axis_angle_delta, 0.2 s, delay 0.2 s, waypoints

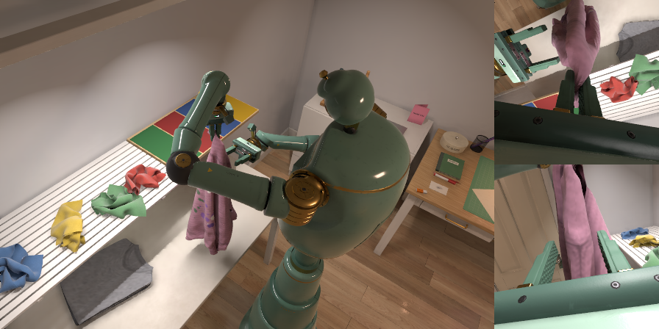R 372 65 1403, 4 98 21, 100 -4 0, 55. L 407 116 1521, 0 0 -100, 57 82 0, 7. Base. Camera -167 825 2302, 37 -61 -70, -81 -58 8

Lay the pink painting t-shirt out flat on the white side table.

right position: 0.2 2.3 0.3; rotation: -0.79 -0.20 -0.57 0.2
left position: 0.1 0.0 0.1; rotation: 0.08 0.33 0.94 0.2; gripper: 0.7
base: 0.0 0.0 0.0
